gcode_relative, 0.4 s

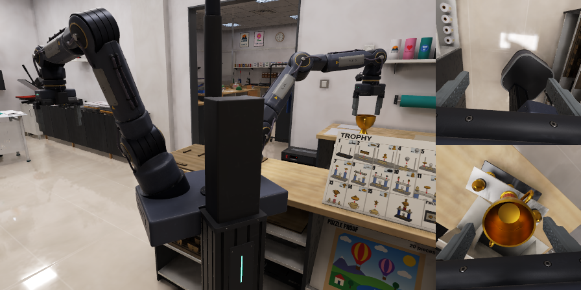R -8 -727 1191, 0 0 -100, -27 -96 0, 97. L 277 439 1184, 0 0 -100, 50 -86 0, 110. Base. Camera -766 324 1361, 87 -40 -27, -42 -91 0

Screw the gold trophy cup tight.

T1 G91 G1 X-1.0 Y0.6 Z-19.8 A-0.2 B0.1 C15.2 S96.7
